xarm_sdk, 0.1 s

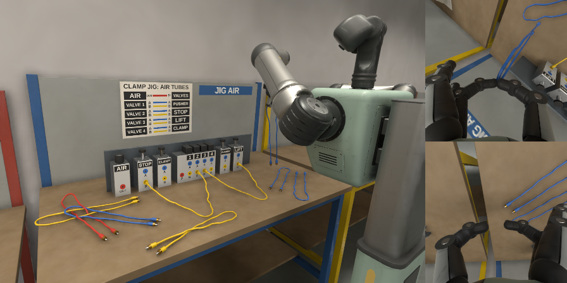R 433 -466 185, 9 0 -100, 0 100 0, 24, tips 0 -22 129, 23 100 132, 0 20 130, -23 99 132. L 648 -250 405, 44 -45 -78, -28 76 -59, 0, tips 0 10 132, 23 -77 145, 0 -5 132, -23 -78 145. Base. Camera -337 809 527, 80 -54 -25, -55 -83 4
right.set_servo_cartesian([433.1, -466.0, 185.4, -179.8, 5.1, -179.8])
right.set_gripper_position(165)
right.move_thumb(0.0, -21.8, 128.7)
right.move_index(23.0, 99.7, 131.8)
right.move_middle(0.0, 20.3, 130.5)
right.move_ring(-23.0, 99.4, 132.0)
left.set_servo_cartesian([647.6, -249.6, 404.9, -143.0, 12.0, -151.0])
left.set_gripper_position(0)
left.move_thumb(0.0, 9.9, 131.9)
left.move_index(23.0, -77.4, 145.1)
left.move_middle(0.0, -5.0, 132.4)
left.move_ring(-23.0, -78.0, 145.4)
base.move(0.0, 0.0, 0.0)

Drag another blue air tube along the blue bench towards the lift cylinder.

right.set_servo_cartesian([433.1, -466.0, 185.3, -179.8, 5.1, -179.8])
right.move_thumb(0.0, -22.0, 128.5)
right.move_index(23.0, 103.2, 128.4)
right.move_middle(0.0, 20.2, 130.6)
right.move_ring(-23.0, 102.9, 127.9)
left.set_servo_cartesian([647.8, -249.3, 393.2, -142.9, 12.1, -151.0])
left.move_thumb(0.0, -12.9, 111.8)
left.move_index(23.0, -77.0, 144.6)
left.move_middle(0.0, 25.8, 102.6)
left.move_ring(-23.0, -77.9, 145.5)
base.move(0.1, 0.0, 0.0)
